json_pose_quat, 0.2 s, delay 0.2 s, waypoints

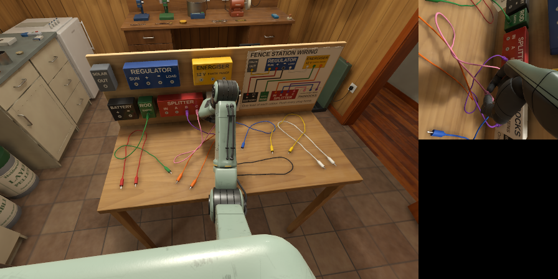R 150 682 117, 46 26 -85, -77 59 -24, 0, tips 22 42 129, 24 69 131, 8 54 76, -14 51 68. Base. Head 83 48. Camera 39 79 682, 8 66 -74, 99 -12 0
{"arm": {"position": [0.150, 0.682, 0.117], "rotation": [0.273, -0.452, 0.849, 0.005], "gripper": 0.000, "thumb": [0.022, 0.042, 0.129], "index": [0.024, 0.069, 0.131], "middle": [0.008, 0.054, 0.076], "ring": [-0.014, 0.051, 0.068]}, "base": [0.000, 0.000, 0.000], "head": [1.452, 0.839]}

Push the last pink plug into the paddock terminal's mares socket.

{"arm": {"position": [0.148, 0.690, 0.119], "rotation": [0.274, -0.500, 0.821, 0.008], "thumb": [0.023, 0.049, 0.126], "index": [0.025, 0.062, 0.127], "middle": [0.008, 0.053, 0.078], "ring": [-0.014, 0.052, 0.068]}}
